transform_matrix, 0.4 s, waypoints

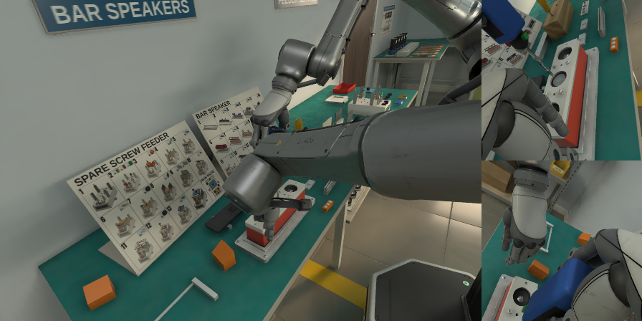R 573 222 259, -2 0 -100, 44 90 0, 36, tips 14 24 134, 26 76 135, 6 77 135, -11 47 60. L 534 367 123, 0 -1 -100, -33 95 -1, 7, tips 16 -34 135, 17 -67 135, 7 -47 80, -11 -43 71. Base. Camera 354 772 565, 44 -75 -49, -89 -45 -11
right matrix: -0.899 0.437 -0.016 0.573 0.437 0.900 0.005 0.222 0.016 -0.003 -1.000 0.259; gripper: 0.036; thumb: 0.014 0.024 0.134; index: 0.026 0.076 0.135; middle: 0.006 0.077 0.135; ring: -0.011 0.047 0.060
left matrix: -0.946 -0.325 0.002 0.534 -0.325 0.946 -0.005 0.367 0.000 -0.005 -1.000 0.123; gripper: 0.007; thumb: 0.016 -0.034 0.135; index: 0.017 -0.067 0.135; middle: 0.007 -0.047 0.080; ring: -0.011 -0.043 0.071
base: 0.000 0.000 0.000

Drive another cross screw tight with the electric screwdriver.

right matrix: -0.900 0.436 -0.018 0.567 0.436 0.900 0.011 0.252 0.021 0.002 -1.000 0.256; gripper: 0.021; thumb: 0.018 0.064 0.119; index: 0.023 0.056 0.129; middle: 0.006 0.057 0.127
left matrix: -0.946 -0.325 0.002 0.534 -0.325 0.946 -0.005 0.366 0.000 -0.005 -1.000 0.123; index: 0.017 -0.067 0.136
